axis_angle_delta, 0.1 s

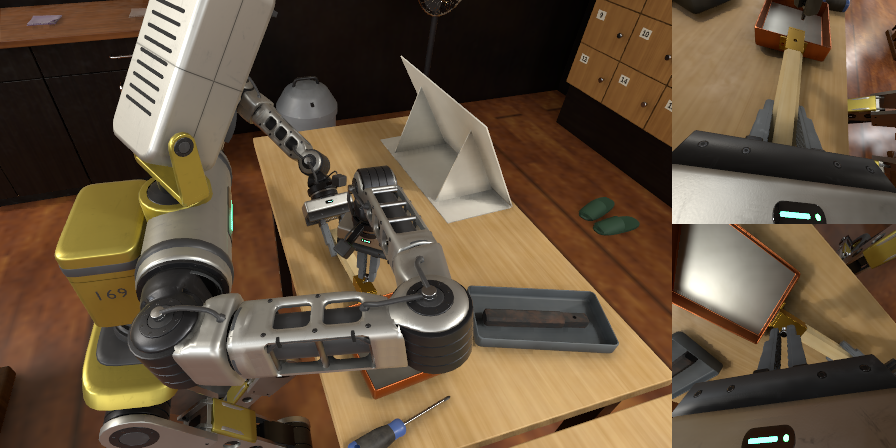R 345 -5 97, 0 -1 -100, -84 55 0, 10. L 320 131 34, 16 -81 -57, -98 -19 0, 29. Base. Camera 177 -550 732, 14 73 -67, 98 -18 1

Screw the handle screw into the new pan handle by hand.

right position: -0.1 1.2 -1.0; rotation: 0.85 -0.38 0.37 0.2; gripper: 0.7
left position: 0.0 -0.1 0.0; rotation: -0.42 0.01 -0.91 0.2; gripper: 0.0
base: 0.0 0.0 0.0
